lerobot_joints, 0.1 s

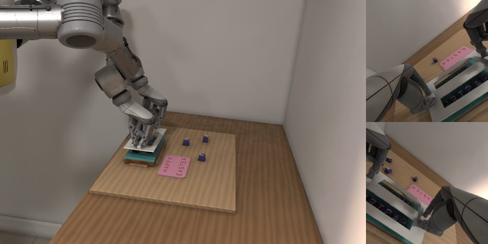R joints 105 -1 -101 80 -116 67 -72, 495 235 931, 0 -1 -100, 99 12 0, 2, tips 16 35 134, 18 58 136, 7 48 68, -11 47 60. L joints 71 98 -120 133 5 -41 108, 473 419 931, 0 -1 -100, -99 -12 0, 2, tips 16 -35 134, 18 -58 135, 7 -48 68, -11 -47 60. Torso joints 779. Base. Camera 901 -884 1431, -22 92 -33, 96 27 9
{"right_j1.pos": 104.9, "right_j2.pos": -1.2, "right_j3.pos": -100.6, "right_j4.pos": 80.4, "right_j5.pos": -115.9, "right_j6.pos": 66.8, "right_j7.pos": -71.7, "right_grip.pos": 2, "right_thumb_x.pos": 15.9, "right_thumb_y.pos": 34.8, "right_thumb_z.pos": 134.3, "right_index_x.pos": 17.6, "right_index_y.pos": 58.1, "right_index_z.pos": 135.7, "right_middle_x.pos": 6.7, "right_middle_y.pos": 48.5, "right_middle_z.pos": 67.6, "right_ring_x.pos": -10.7, "right_ring_y.pos": 46.9, "right_ring_z.pos": 60.4, "left_j1.pos": 70.9, "left_j2.pos": 97.6, "left_j3.pos": -120.0, "left_j4.pos": 133.0, "left_j5.pos": 4.5, "left_j6.pos": -41.4, "left_j7.pos": 108.1, "left_grip.pos": 2, "left_thumb_x.pos": 16.0, "left_thumb_y.pos": -34.9, "left_thumb_z.pos": 133.9, "left_index_x.pos": 18.4, "left_index_y.pos": -58.2, "left_index_z.pos": 135.3, "left_middle_x.pos": 7.0, "left_middle_y.pos": -48.4, "left_middle_z.pos": 67.9, "left_ring_x.pos": -10.7, "left_ring_y.pos": -47.0, "left_ring_z.pos": 60.2, "t1.pos": 779.2, "forward.pos": 0.0, "left.pos": 0.0, "turn_left.pos": 0.0}

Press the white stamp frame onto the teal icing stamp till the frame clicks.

{"right_j1.pos": 103.0, "right_j2.pos": -1.5, "right_j3.pos": -99.5, "right_j4.pos": 79.6, "right_j5.pos": -118.0, "right_j6.pos": 67.6, "right_j7.pos": -72.9, "right_grip.pos": 0, "right_thumb_x.pos": 19.9, "right_thumb_y.pos": 46.6, "right_thumb_z.pos": 131.3, "right_index_x.pos": 19.6, "right_index_y.pos": 46.8, "right_index_z.pos": 131.6, "right_middle_x.pos": 6.7, "right_middle_y.pos": 47.9, "right_middle_z.pos": 67.8, "right_ring_x.pos": -10.7, "right_ring_y.pos": 47.0, "right_ring_z.pos": 60.4, "left_j1.pos": 69.9, "left_j2.pos": 97.3, "left_j3.pos": -120.0, "left_j4.pos": 132.6, "left_j5.pos": 3.4, "left_j6.pos": -41.6, "left_j7.pos": 109.4, "left_grip.pos": 0, "left_thumb_x.pos": 17.0, "left_thumb_y.pos": -45.9, "left_thumb_z.pos": 130.9, "left_index_x.pos": 19.6, "left_index_y.pos": -47.9, "left_index_z.pos": 132.0, "left_middle_x.pos": 6.9, "left_middle_y.pos": -48.2, "left_middle_z.pos": 68.0, "left_ring_x.pos": -10.7, "left_ring_y.pos": -46.4, "left_ring_z.pos": 60.3, "t1.pos": 782.9, "forward.pos": 0.0, "left.pos": 0.0, "turn_left.pos": 0.0}
